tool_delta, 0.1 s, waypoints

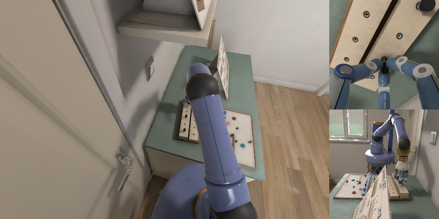R 153 693 571, -3 100 0, -98 -3 19, 8, tips 0 -11 146, 11 6 146, -11 6 146. Base. Camera 782, 0 80 60, 100 0 0

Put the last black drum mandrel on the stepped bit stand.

R500500506501500501492t500504498i494497497m507497496
